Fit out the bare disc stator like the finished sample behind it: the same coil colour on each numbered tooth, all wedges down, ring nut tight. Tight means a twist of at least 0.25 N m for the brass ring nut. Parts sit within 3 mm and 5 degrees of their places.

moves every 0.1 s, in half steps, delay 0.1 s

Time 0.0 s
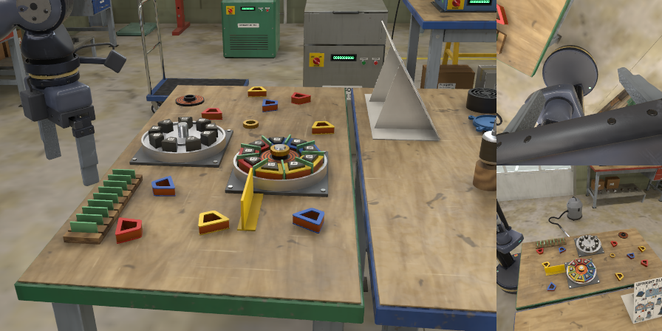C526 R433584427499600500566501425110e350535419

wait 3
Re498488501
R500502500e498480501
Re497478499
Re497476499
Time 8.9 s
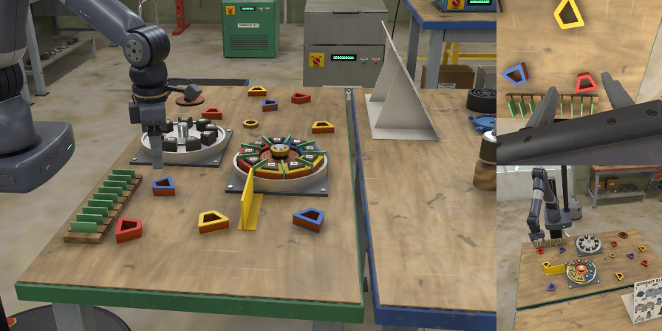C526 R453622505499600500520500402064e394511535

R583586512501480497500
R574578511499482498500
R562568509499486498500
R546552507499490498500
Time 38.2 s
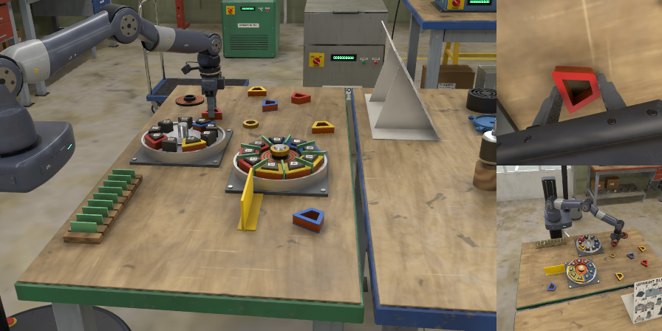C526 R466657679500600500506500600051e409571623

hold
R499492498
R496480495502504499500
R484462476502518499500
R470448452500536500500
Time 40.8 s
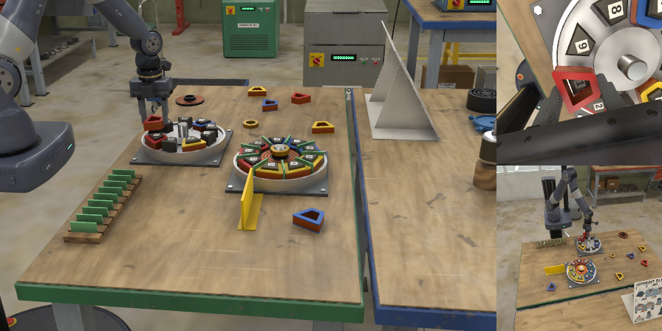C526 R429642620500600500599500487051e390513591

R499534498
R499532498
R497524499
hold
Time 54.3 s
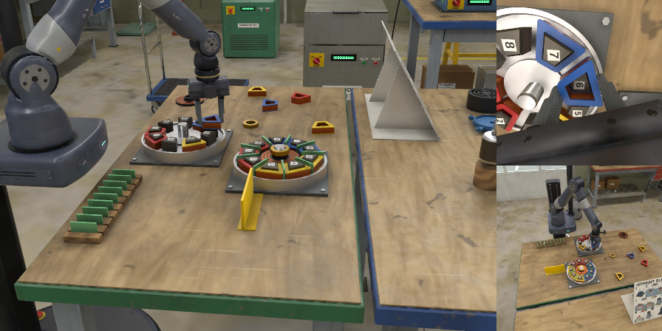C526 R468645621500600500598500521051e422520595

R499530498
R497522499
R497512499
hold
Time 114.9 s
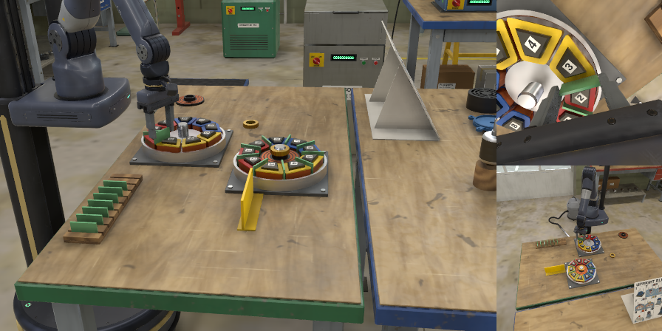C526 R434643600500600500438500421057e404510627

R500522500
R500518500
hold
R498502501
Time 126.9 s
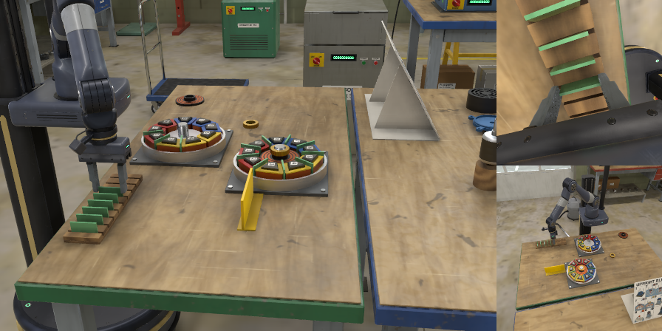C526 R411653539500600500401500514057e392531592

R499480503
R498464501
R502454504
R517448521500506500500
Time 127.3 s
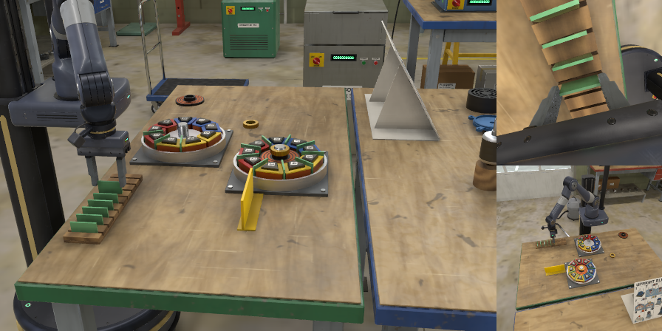C526 R411646539500600500401500514057e391527595

R536450546500514500500
R558462574500524500500
R573476594500530500500
R580482601499532498500
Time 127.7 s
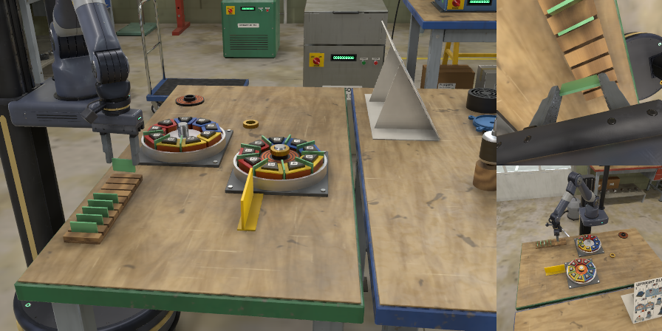C526 R422638553499600500405499530057e395518606

R583482604501532497500
R580484601502532499500
R581486603502532499500
R583490602501534497500
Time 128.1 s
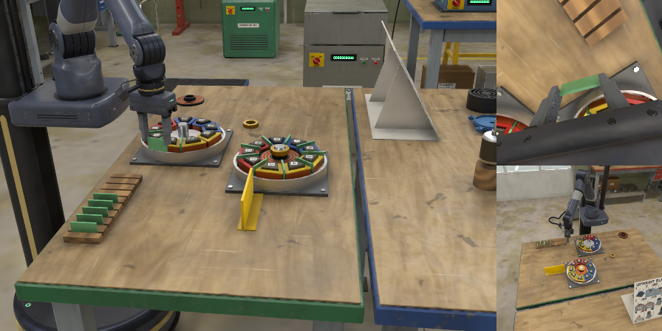C526 R440634576499600499415500552057e403513619

R579498599501532497500
R574504593502530499500
R566510583502526499500
R548514560502520499500
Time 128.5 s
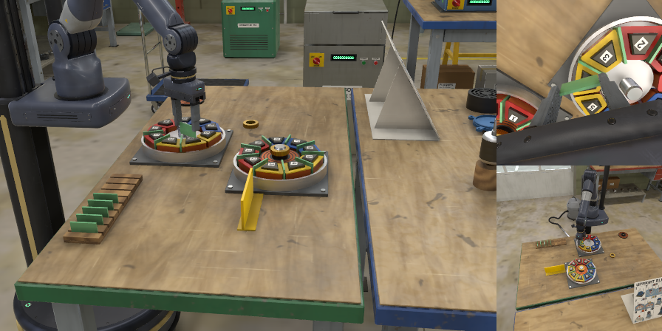C526 R457635596499600500429500570057e411513629

R528516538499514498500
R514510518
hold
R499500498502500499500
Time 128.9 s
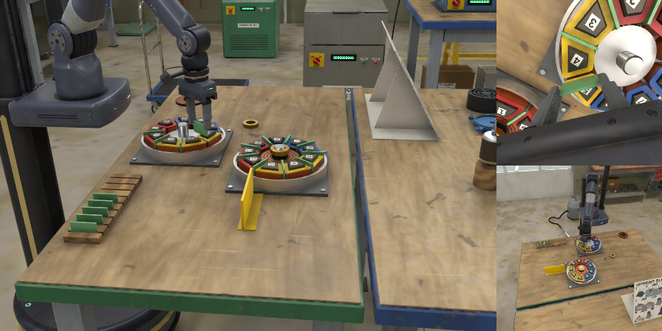C526 R461637601500600499433501575057e414514631

R497500499
hold
R498498501
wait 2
R497498499
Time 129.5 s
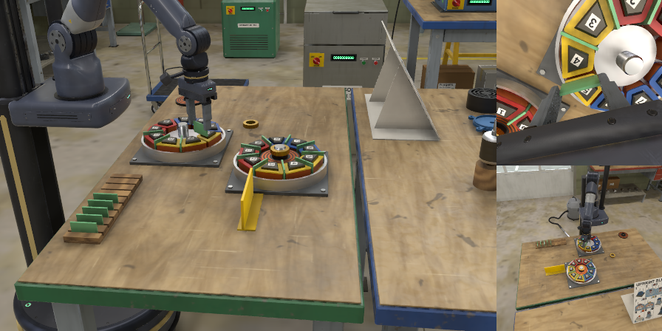C526 R461637601500600500433500575057e414514630

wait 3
R500506500
R500516500
R499520498
R499520498
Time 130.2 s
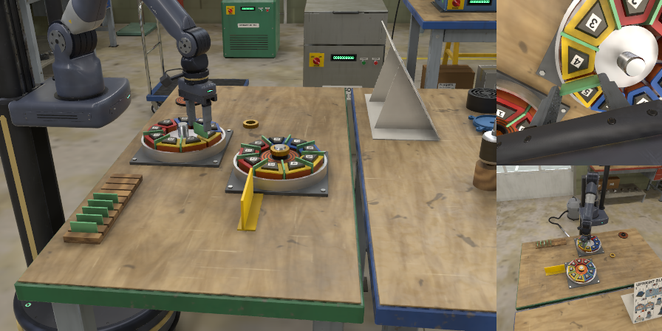C526 R461640601500600500433500575057e416516629

R498524501
R498524501
R498522501
R498516501
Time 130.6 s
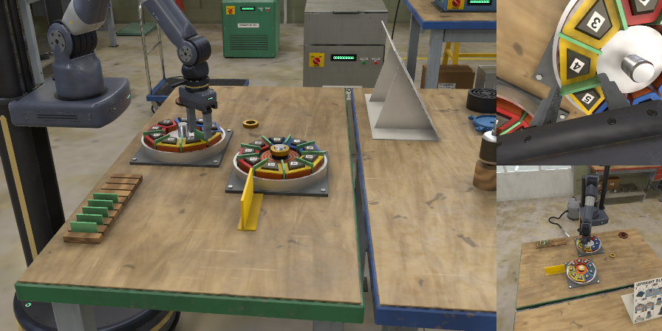C526 R461645601500600500433500575057e418519628

R498508501
hold
hold
R500500500500500500515
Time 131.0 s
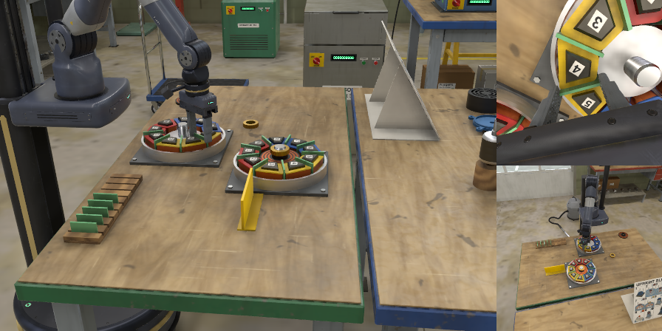C526 R461647601500600500433500575057e419519627

R500498500500500500513
R500494500
R498488501
R498482501
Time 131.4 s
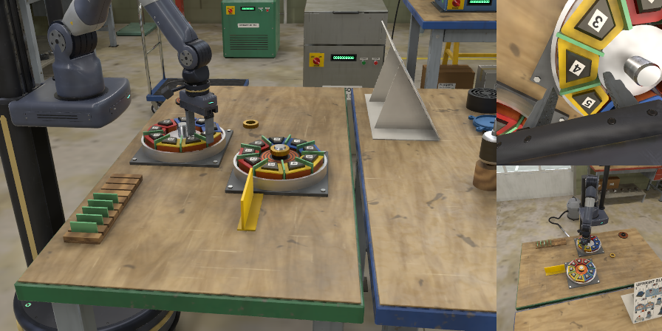C526 R461646601500600500433500575070e418519628

R494476496500498500500
R479474474500492500500
R462474449500486500500
R444480426500480500500
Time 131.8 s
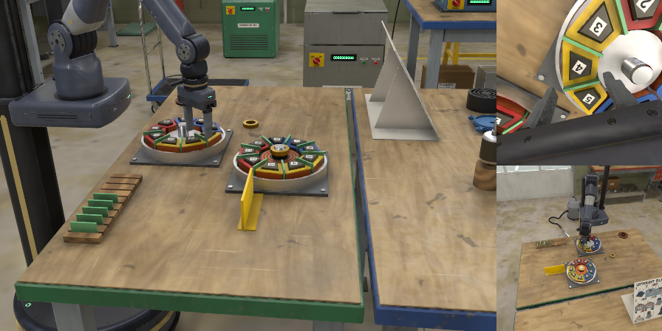C526 R459642599500600500431500573070e415517628

R433488411498474501500
R428496404498472501500
R428498404500472500500
R427500405501472502500
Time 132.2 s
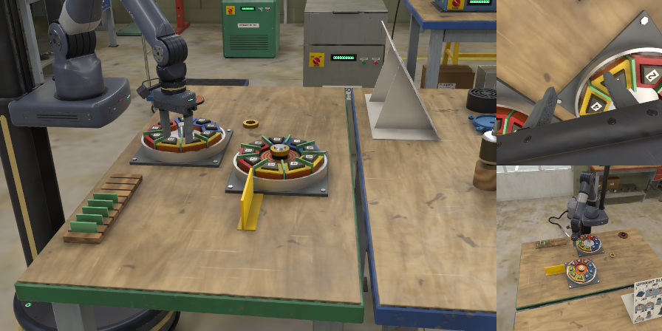C526 R444639578500600500418500557070e405516616

R426504403499472503500
R429506406498474501500
R428508404498474501500
R428510404498472501500
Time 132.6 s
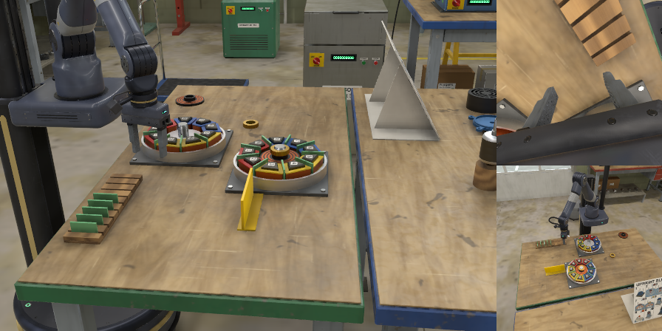C526 R428640557500600500408500539070e398520605

R430512408498472501500
R436512418498476501500
R445512429498480501500
R461510447498484501500
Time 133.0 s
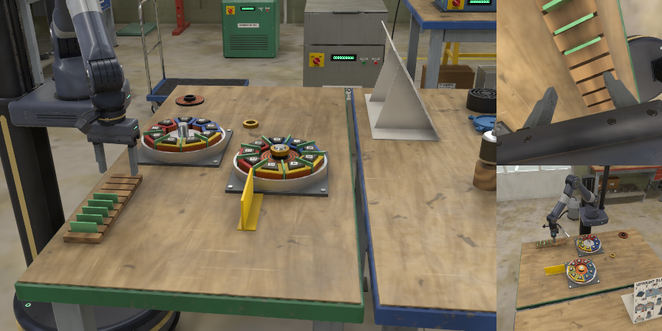C526 R414643537500600500402500521070e391527594

R476506467500490500500
R488502486
R494500496
hold
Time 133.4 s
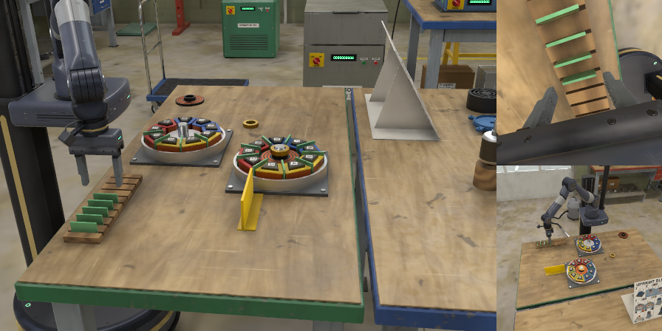C526 R409644530500600500401500514070e389530591

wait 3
R501498502
R503498503
hold
hold
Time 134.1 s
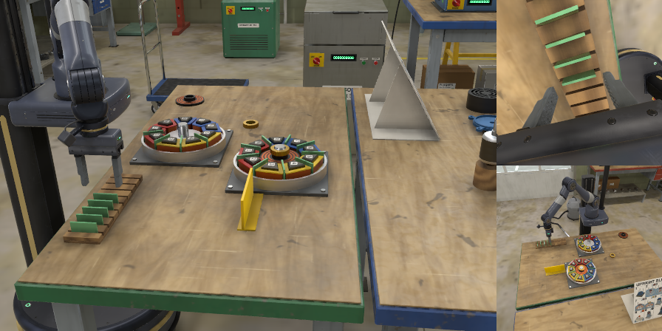C526 R409644531500600500401500515070e390530592

hold
R499512503500498500500
R499526503
R501534502
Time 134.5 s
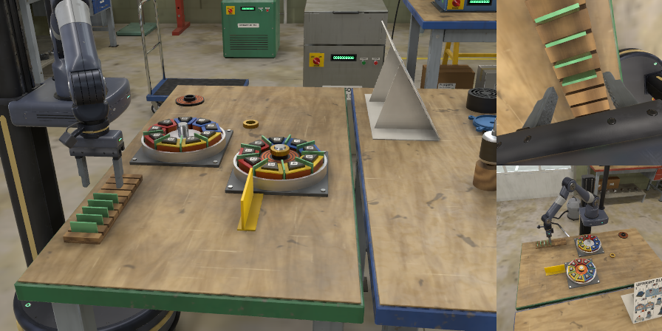C526 R409647531500600500401500514070e390531590

R501532502
R501524502
R498512501
R498504501
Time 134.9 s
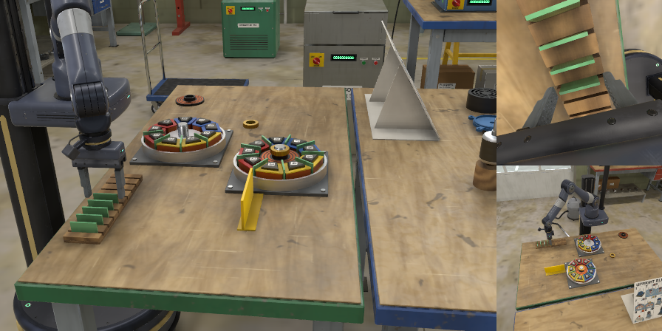C526 R409652531500600500401500514070e391534588

hold
hold
R501500502500500500479
hold
hold
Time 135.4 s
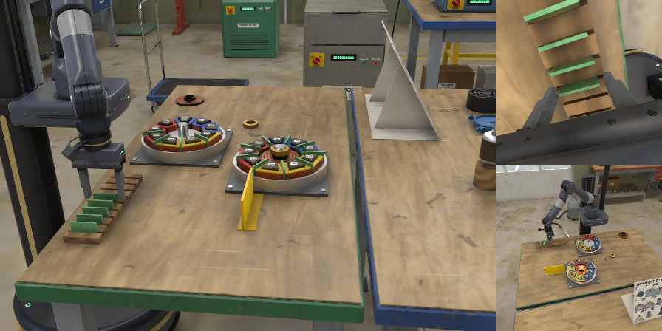C526 R409653531500600500401500514064e391535588

hold
hold
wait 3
R499490503
R499478503
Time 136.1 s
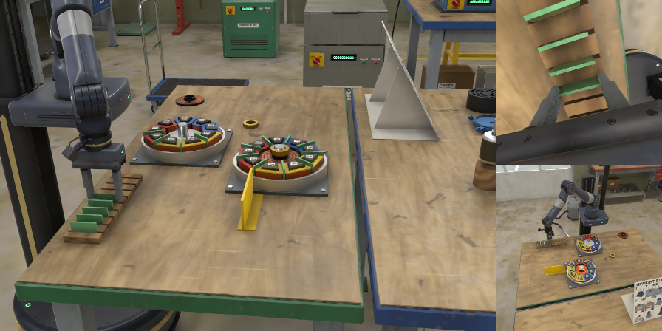C526 R409653531500600500401500514057e391534588

R498464501
R502454504
R515450522
R531450544
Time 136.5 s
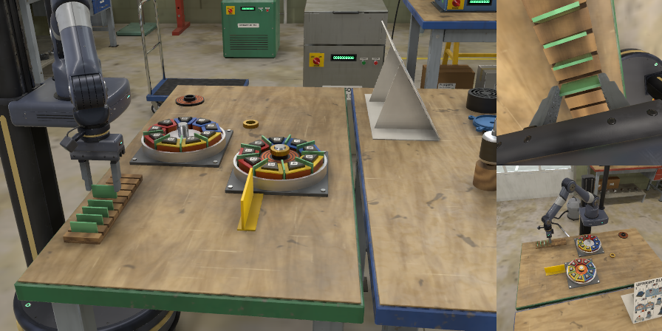C526 R410645531500600500401500514057e390528593

R548464571
R564478593
R570484603
R569486601
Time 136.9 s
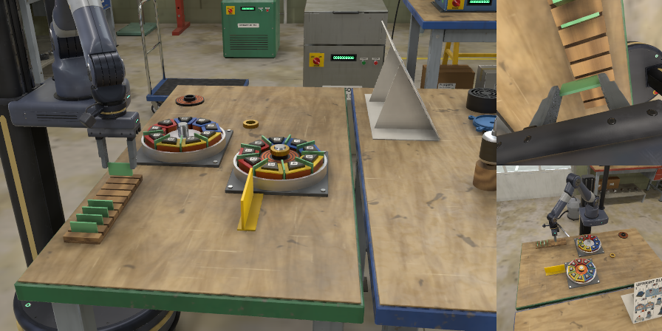C526 R422638548500600500401500514057e396519605

R569486599
R569486599
R569488601
R571490601
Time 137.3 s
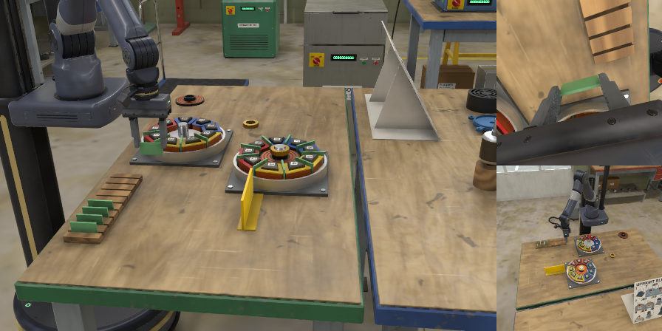C526 R437635570500600500401500514057e402514617

R571494601
R569496601
R569500599
R569502599
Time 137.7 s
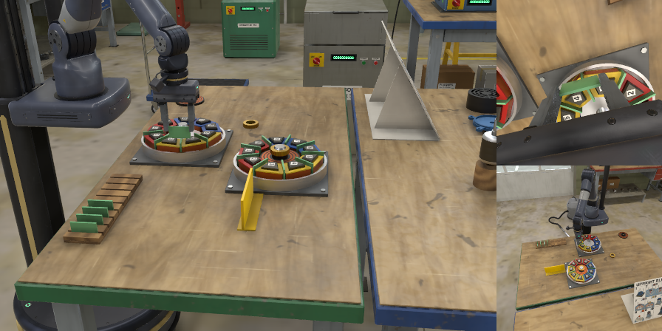C526 R452634592500600499401500514057e409512629

R562508589
R552510576
R540512555
R525514535
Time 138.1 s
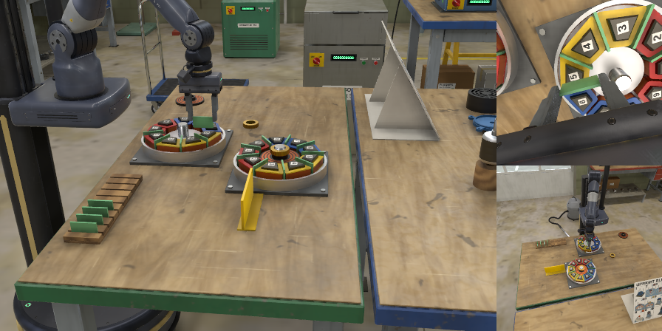C526 R465636611499600499401499514057e416514636

R511510517
hold
hold
hold
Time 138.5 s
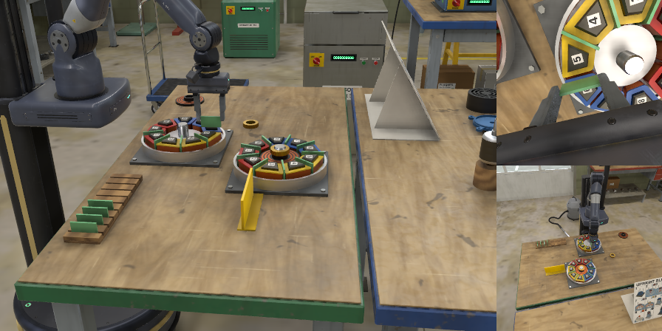C526 R468638614500600500401500514057e418515637

hold
hold
R497498497
hold
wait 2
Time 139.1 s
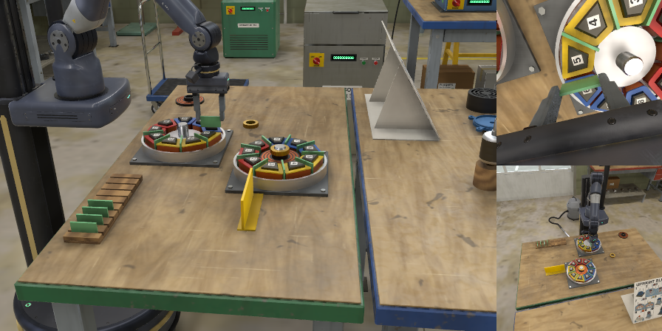C526 R468638614500600500401500514057e417515637

R500508500500502500500
R500516500
R500520500
R499522498
R497524499
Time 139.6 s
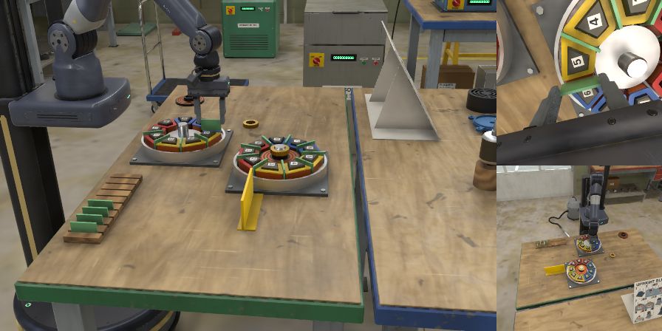C526 R468641614500600500401500515057e419516636

R498524501
R498520501
R500516500
R498508501
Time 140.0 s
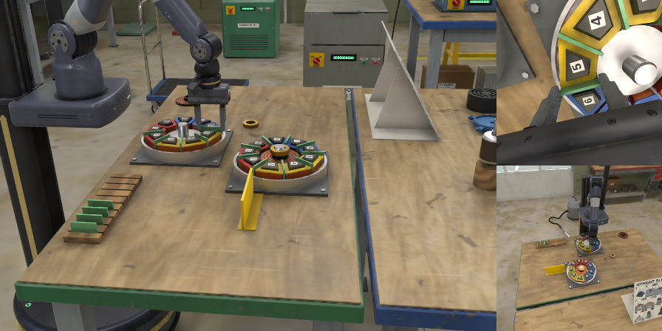C526 R468646613500600500401500515057e423519635

hold
R498502501
hold
R498502501500500500514
R498500501500500500513
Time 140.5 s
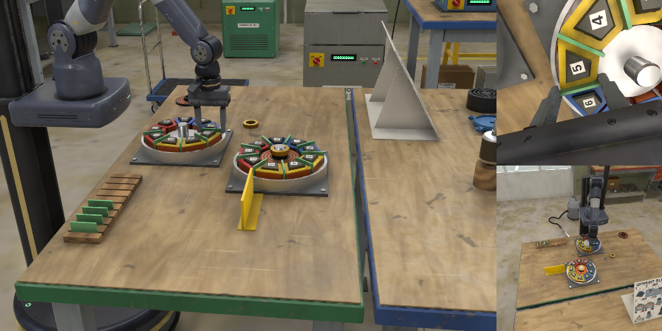C526 R468647613499600500401499515059e423520635

hold
R497494499
R497488499
R500482500
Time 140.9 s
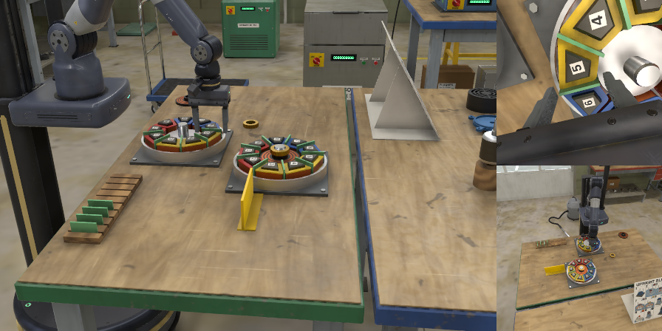C526 R468646613499600500401499515070e422519635

R496478495
R479472470
R461472440
R445480417
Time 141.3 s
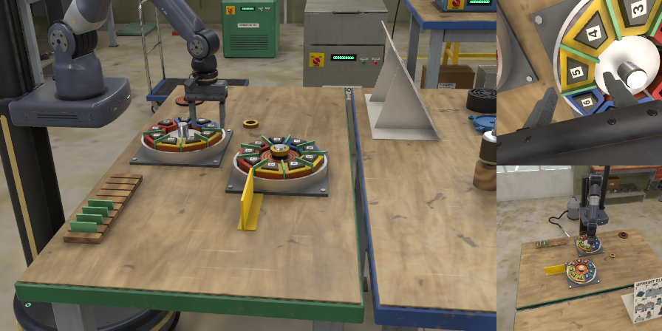C526 R464641607500600500401500515070e417516632

R434490402
R429496395
R428496391
R429500395
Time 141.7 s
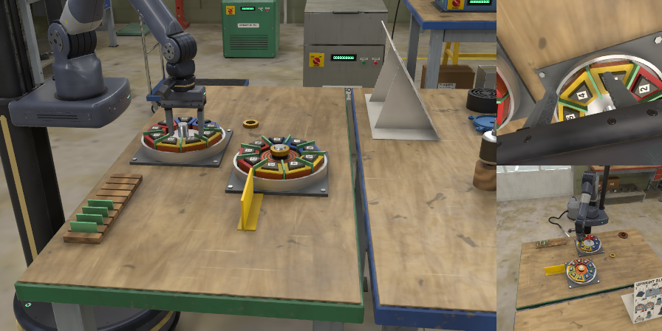C526 R449639584500600500401500515070e409516621

R429502395
R429502395
R431504394
R428508393
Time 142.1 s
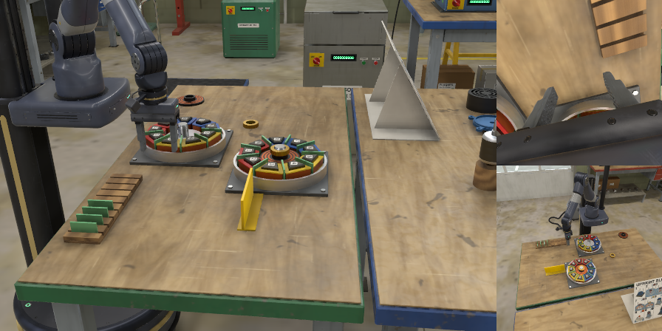C526 R435640564500600500401500515070e403518612

R430508392
R428510393
R433510398
R437512405
